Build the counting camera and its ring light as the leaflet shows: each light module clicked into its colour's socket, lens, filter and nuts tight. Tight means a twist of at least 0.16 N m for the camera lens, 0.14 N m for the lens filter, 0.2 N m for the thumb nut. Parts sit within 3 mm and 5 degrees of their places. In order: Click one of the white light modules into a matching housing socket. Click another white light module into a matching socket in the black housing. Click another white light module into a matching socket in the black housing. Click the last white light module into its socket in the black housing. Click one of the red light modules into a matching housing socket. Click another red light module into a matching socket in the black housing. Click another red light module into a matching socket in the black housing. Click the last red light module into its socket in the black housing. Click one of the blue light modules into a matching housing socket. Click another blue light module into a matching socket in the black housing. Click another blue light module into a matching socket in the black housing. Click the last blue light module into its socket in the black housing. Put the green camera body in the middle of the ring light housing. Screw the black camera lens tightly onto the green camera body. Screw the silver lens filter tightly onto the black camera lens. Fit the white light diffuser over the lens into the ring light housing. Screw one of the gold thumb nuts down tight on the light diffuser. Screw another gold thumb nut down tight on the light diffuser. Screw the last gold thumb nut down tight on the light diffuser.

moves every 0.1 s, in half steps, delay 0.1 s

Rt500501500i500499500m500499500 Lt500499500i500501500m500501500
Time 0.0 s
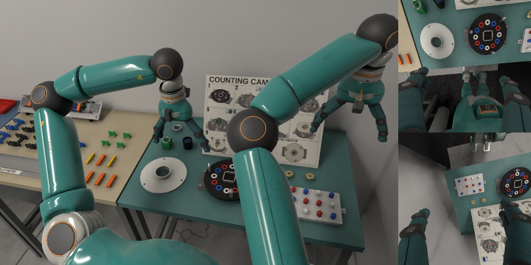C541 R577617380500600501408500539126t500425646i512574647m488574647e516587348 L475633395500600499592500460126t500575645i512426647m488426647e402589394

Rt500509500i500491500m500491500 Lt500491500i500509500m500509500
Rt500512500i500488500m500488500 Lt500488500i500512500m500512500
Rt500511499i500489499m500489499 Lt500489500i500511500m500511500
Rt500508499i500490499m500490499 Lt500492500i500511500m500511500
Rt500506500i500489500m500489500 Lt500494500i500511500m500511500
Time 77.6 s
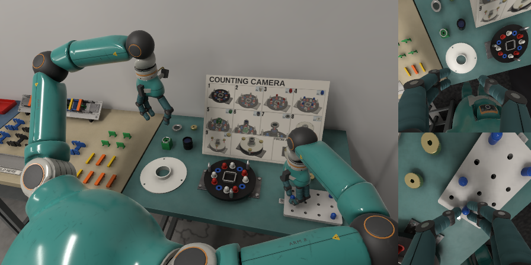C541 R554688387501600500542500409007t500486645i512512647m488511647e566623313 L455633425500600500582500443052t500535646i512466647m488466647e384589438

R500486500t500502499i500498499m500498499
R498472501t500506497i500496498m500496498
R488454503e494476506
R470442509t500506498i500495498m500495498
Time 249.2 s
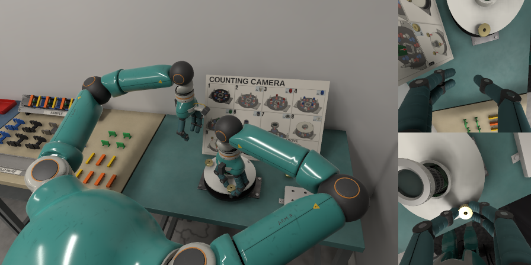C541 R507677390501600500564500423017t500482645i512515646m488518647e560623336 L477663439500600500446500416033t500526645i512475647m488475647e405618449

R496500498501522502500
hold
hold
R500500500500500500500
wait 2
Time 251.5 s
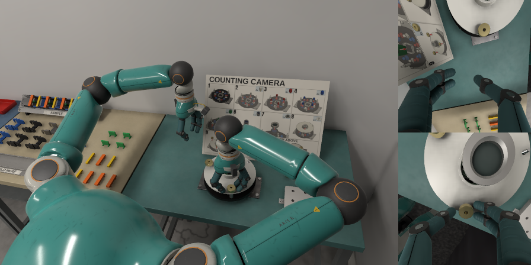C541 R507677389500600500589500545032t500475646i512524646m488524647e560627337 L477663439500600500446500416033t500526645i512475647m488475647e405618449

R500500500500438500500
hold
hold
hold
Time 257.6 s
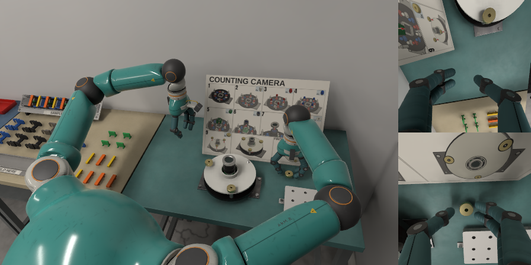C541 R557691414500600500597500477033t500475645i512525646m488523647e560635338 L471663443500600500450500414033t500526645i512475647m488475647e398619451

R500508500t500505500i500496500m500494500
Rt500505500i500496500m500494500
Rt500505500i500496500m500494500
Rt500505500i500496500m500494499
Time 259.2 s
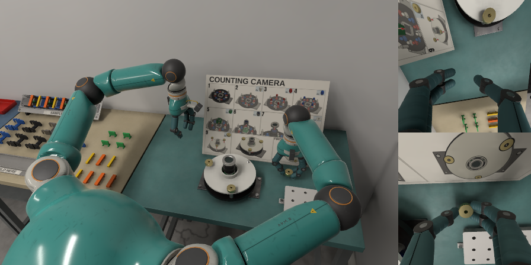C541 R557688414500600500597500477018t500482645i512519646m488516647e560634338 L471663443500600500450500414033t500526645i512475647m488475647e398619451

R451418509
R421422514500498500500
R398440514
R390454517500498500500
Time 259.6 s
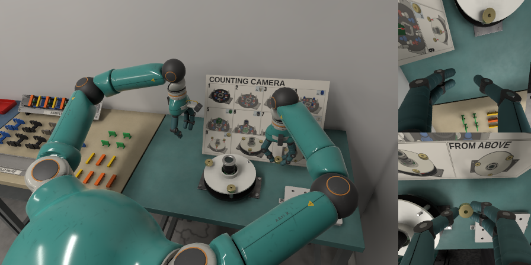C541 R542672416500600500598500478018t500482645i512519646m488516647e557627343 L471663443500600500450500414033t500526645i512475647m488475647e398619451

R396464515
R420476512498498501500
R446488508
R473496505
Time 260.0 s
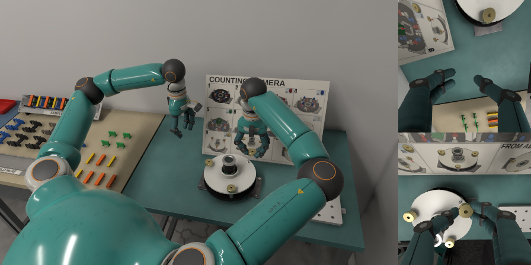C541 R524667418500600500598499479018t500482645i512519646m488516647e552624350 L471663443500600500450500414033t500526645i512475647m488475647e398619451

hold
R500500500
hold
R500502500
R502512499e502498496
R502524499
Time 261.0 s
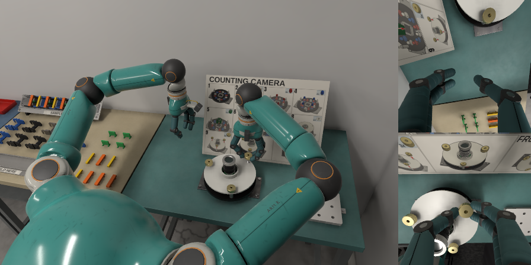C541 R523673418500600499598500479018t500482645i512519646m488516647e553627350 L471663443500600500450500414033t500526645i512475647m488475647e398619451

R500510500
R500510500
R500508500
R500504500500504500500
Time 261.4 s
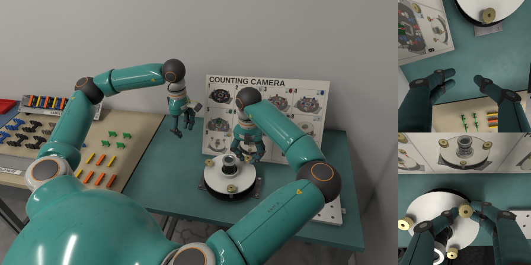C541 R523676418500600499598500479018t500482645i512519646m488516647e553628350 L471663443500600500450500414033t500526645i512475647m488475647e398619451

R500500500500520500500
R500500500500542500500
R500500500502568499500
R500500500502586499500
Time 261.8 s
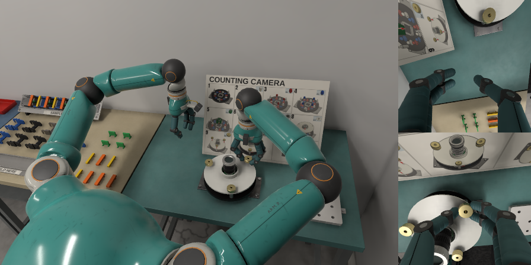C541 R523676418500600500591500458018t500482645i512518646m488516647e553627350 L471663443500600500450500414033t500526645i512475647m488475647e398619451

R500500500500596500500
R500500500500598500500
R500500500500598500500i500494498
R500500500500598500500t500511496i500493498m500491497e498490501
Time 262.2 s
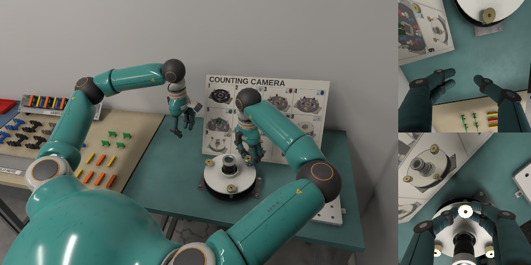C541 R523676418500600500543500410018t500482646i512518646m488516647e553627350 L471663443500600500450500414033t500526645i512475647m488475647e398619451

R500500500500600500500t500513495i500492497m500490496
R499500498500594500500
R499498498501558502500
R499494498500522500500m500490497
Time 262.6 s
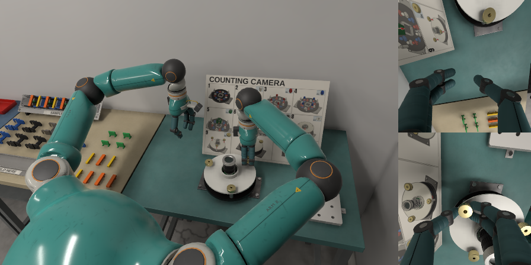C541 R524676419500600500476500403017t500482646i512517646m488515646e553626350 L471663443500600500450500414033t500526645i512475647m488475647e398619451

hold
hold
R499498498500500500500
hold
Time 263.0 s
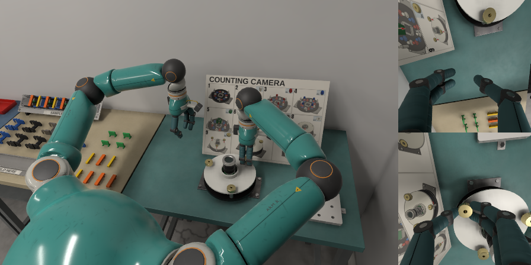C541 R524676419500600500472500404017t500482646i512517646m488515647e553625350 L471663443500600500450500414033t500526645i512475647m488475647e398619451

hold
hold
R499496498500496500500t500512496i500494498m500492497
R499496498501492502500t500505498i500497499m500496499
R499498498501478502500t500499500i500501500m500501500
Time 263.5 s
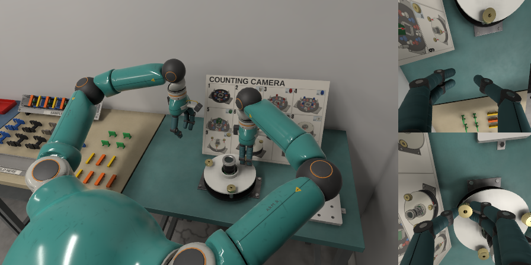C541 R524676419500600500472500404018t500482646i512518646m488515647e553625350 L471663443500600500450500414033t500526645i512475647m488475647e398619451

R500500500500458500500t500498500i500502500m500502500
R500500500500434500500t500498500i500503500m500503500
R498500501500414500500t500497500i500504500m500504500
R500502500500406500500t500496499i500505500m500508499
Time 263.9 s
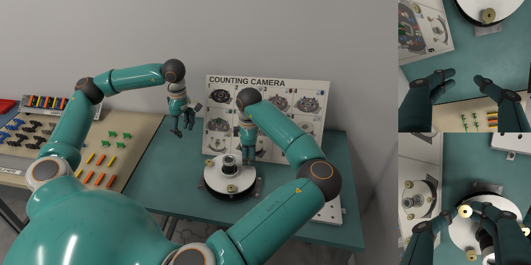C541 R523676419500600500509500400023t500479646i512520646m488518647e553627350 L471663443500600500450500414033t500526645i512475647m488475647e398619451

R500502500500404500500i500503501m500506500
R499500498500404500500t500498500
R497500499500404500500m500501500
R499500498500404500500
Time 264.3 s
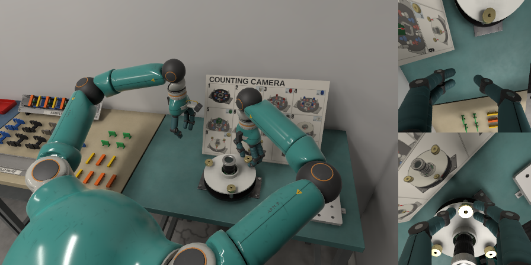C541 R523676418500600500572500431032t500475645i512524647m488524647e553628350 L471663443500600500450500414033t500526645i512475647m488475647e398619451

R500500500500410500500
R500500500500442500500
hold
hold
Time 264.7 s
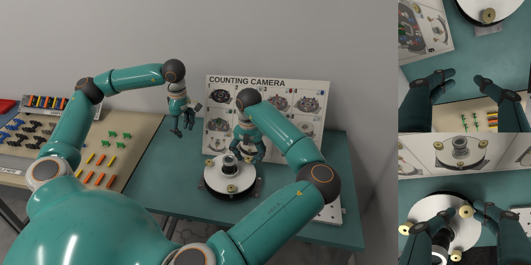C541 R523676418500600500597500476032t500475646i512524647m488524646e553629350 L471663443500600500450500414033t500526645i512475647m488475647e398619451

hold
R520504506
R542506514
R547506511
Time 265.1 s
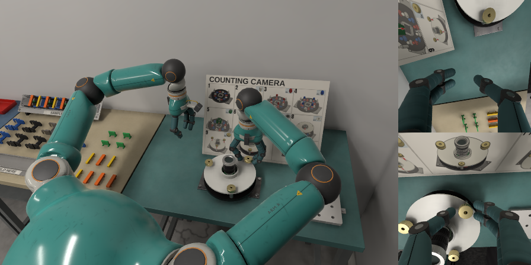C541 R526676419500600500597500476033t500474646i512524647m488524646e553629350 L471663443500600500450500414033t500526645i512475647m488475647e398619451

R543504501
R539502487t500507498
R532502475499500498500t500509498
R516502464t500510498
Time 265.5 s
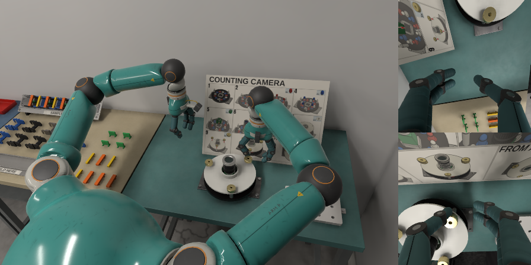C541 R534677420500600500597501475036t500471646i512524647m488524646e555629347 L471663444500600500450500414033t500526645i512475647m488475647e398619451

R497500464e515492472
R479500471
R468500480t500498501
R461500491t500495501
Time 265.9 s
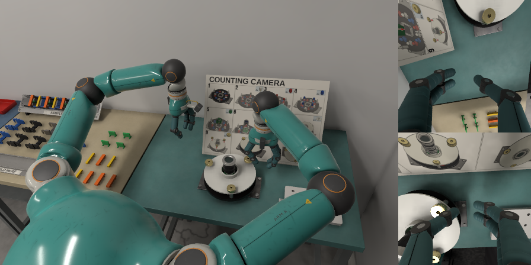C541 R533677413500600500597500475024t500482644i512524647m488524646e558628343 L471663443500600500450500414033t500526645i512475647m488475647e399619451

R460500504t500492502
R463500521t500489503
R474500530t500489503
R494500536t500491502
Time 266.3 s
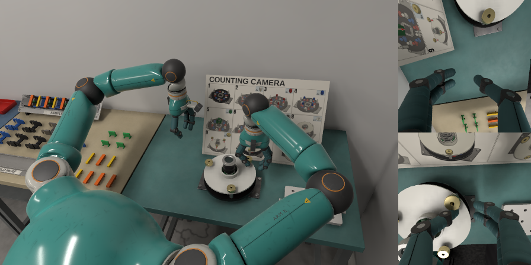C541 R526677414500600500597500476030t500477645i512524647m488524646e555628347 L471662443500600500450500414033t500526645i512475647m488475647e398619451

R514500534
R526500524t500501500
R533500515t500503499
R537500503t500505499
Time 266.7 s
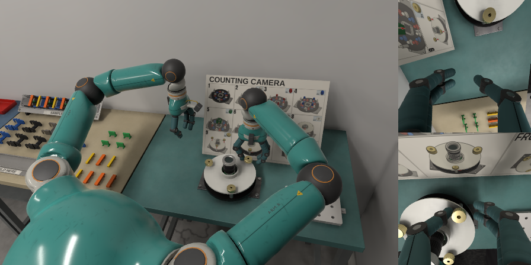C541 R528677420500600500597500476038t500468647i512524647m488524646e553629350 L471663443500600500450500414033t500526645i512475647m488475647e398619451

R539500490t500508498
R532500475t500510498
R517502463t500511498
R496500463
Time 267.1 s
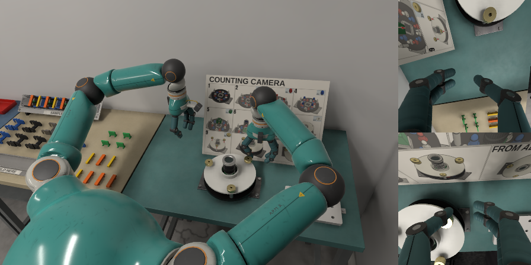C541 R535677418500600500597500475032t500475645i512524647m488524646e556629346 L471663444500600500450500414033t500526645i512475647m488475647e399619451

R479500471
R467500481
R461500491t500496501
R460500504t500493502
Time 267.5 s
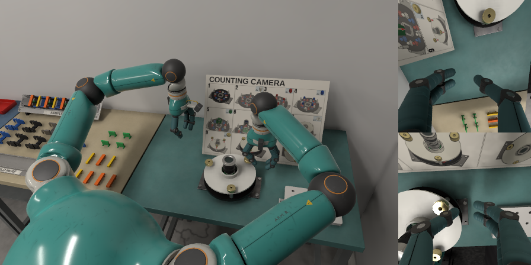C541 R531677412500600500597500475023t500483643i512524647m488524646e558629343 L471663443500600500450500414033t500526645i512475647m488475647e399619451

R462500519t500490503
R477500531t500489503
R494500539t500490502
R512502535t500495501
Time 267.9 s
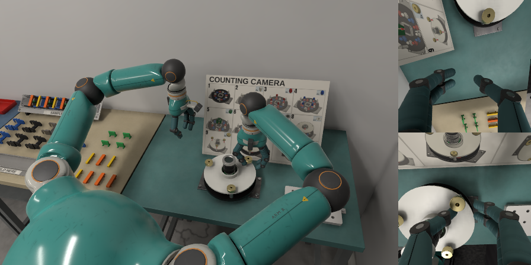C541 R525677416500600500597500476034t500473646i512524647m488524646e554629348 L471663443500600500450500414033t500526645i512475647m488475647e398619451

R525500525
R535500514t500501500
R538500504t500504499
R536500489t500506499
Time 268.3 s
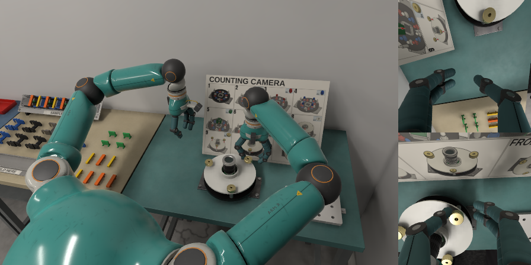C541 R530677421499600500597501476040t500467647i512524647m488524646e554629350 L471663443500600500450500414033t500526645i512475647m488475647e398619451

R530500476t500509498
R516502464t500511498
R497502457t500510498
R477500463t500505499
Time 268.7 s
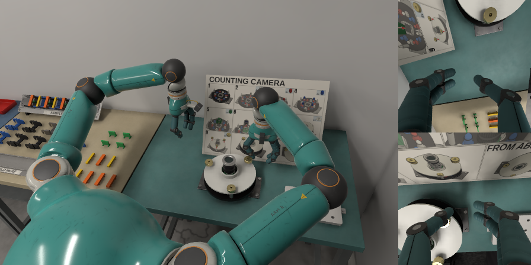C541 R535677417500600500597500474030t500477645i512524647m488524646e557629344 L471663444500600500450500414033t500526645i512475647m488475647e399619451

R466500476
R461502491t500497501
R460502504t500494502e491492515
R464502518t500490503
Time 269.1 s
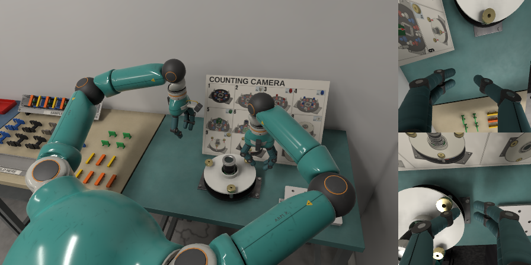C541 R530677412500600500597500475022t500485642i512524647m488524646e557628344 L471663443500600500450500414033t500526645i512475647m488475647e399619451

R474500530t500488504
R494500539t500488503
R513502536t500493501
R526502524t500497500
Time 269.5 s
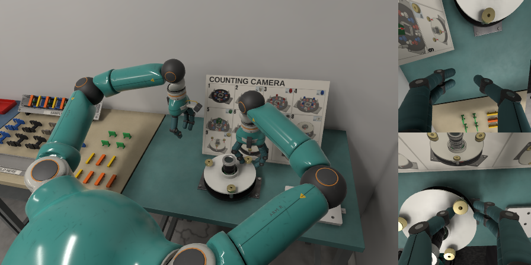C541 R526677418500600500597500476035t500472646i512524647m488524646e554628349 L471663444500600500450500414033t500526645i512475647m488475647e398619451

R535500514
R537500503t500503500
R536500489t500506499
R530502476t500509499
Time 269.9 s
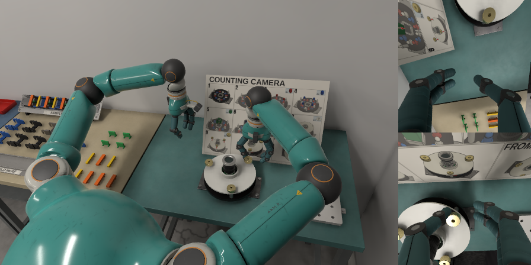C541 R532677421499600500597501476042t500465647i512524647m488524646e554628349 L471663444500600500450500414033t500526645i512475647m488475647e398619451

R518502465t500511498
R495502458t500510498
R477500460t500506498
R466500476t500501500
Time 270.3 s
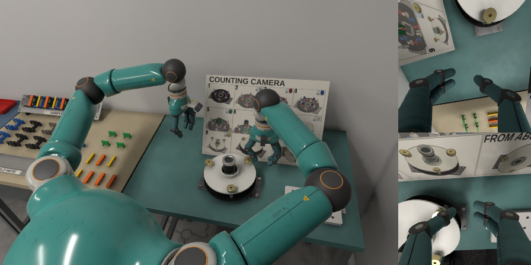C541 R535677415500600500597500475027t500479644i512524647m488524646e557628343 L471663443500600500450500414033t500526645i512475647m488475647e399619450

R461502491t500498501
R460502504t500495502
R461500517t500491503
R466500533t500487503
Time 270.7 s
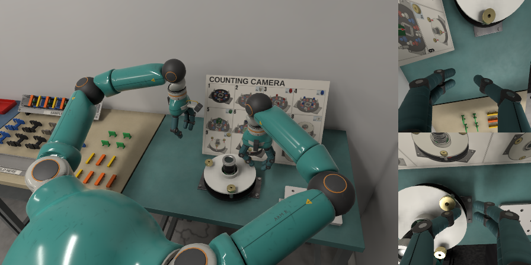C541 R528677412500600500597500476022t500485643i512524647m488524646e556629345 L471662443500600500450500414033t500526645i512475647m488475647e399619450

R474500542t500487503
R489502531t500492502
Rt500499500
Rt500502500
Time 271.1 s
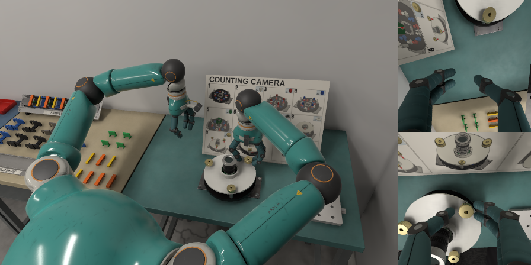C541 R523677419500600500597500476035t500472646i512524647m488524646e553629350 L471663444500600500450500414033t500526645i512475647m488475647e398619451

Rt500503499
R503500501
R520500506
R539500513
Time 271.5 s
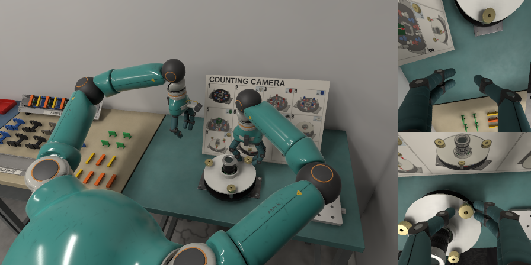C541 R524677419500600500597500476032t500474645i512524647m488524646e553629350 L471663443500600500450500414033t500526645i512475647m488475647e398619451

R544500510
R544500503t500504500
R540502489t500507499
R532502475t500510498
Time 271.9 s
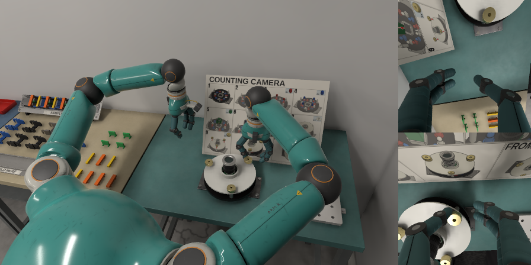C541 R532676421499600500597501476039t500468647i512524647m488524646e554629349 L471663444500600500450500414033t500526645i512475647m488475647e398619451

R514502463t500510498
R498500459
R481498469
R470500479t500499500
